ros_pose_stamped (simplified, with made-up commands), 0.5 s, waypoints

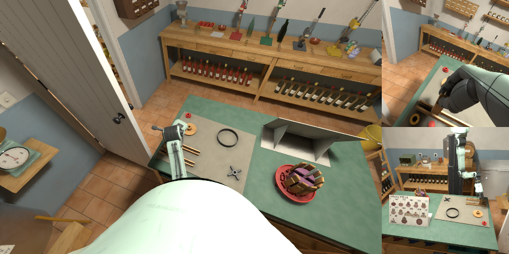R 607 114 141, 11 24 -97, 92 -40 1, 5, tips 20 45 149, 31 68 151, 8 69 150, -13 49 79. Base. Camera 104 2 895, 59 2 -80, 3 -100 0
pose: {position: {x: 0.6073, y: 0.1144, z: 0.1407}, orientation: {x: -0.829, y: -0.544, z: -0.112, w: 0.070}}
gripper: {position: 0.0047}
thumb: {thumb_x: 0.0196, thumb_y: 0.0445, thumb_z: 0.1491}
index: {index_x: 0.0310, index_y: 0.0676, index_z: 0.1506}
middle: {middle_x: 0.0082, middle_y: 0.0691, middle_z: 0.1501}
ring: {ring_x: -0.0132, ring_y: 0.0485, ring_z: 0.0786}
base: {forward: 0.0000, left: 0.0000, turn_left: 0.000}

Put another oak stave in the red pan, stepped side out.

pose: {position: {x: 0.6073, y: 0.1144, z: 0.1537}, orientation: {x: -0.829, y: -0.544, z: -0.112, w: 0.070}}
gripper: {position: 0.0000}
thumb: {thumb_x: 0.0226, thumb_y: 0.0715, thumb_z: 0.1381}
index: {index_x: 0.0278, index_y: 0.0534, index_z: 0.1445}
middle: {middle_x: 0.0077, middle_y: 0.0568, middle_z: 0.1438}
ring: {ring_x: -0.0132, ring_y: 0.0491, ring_z: 0.0715}
base: {forward: -0.0001, left: 0.0000, turn_left: 0.000}
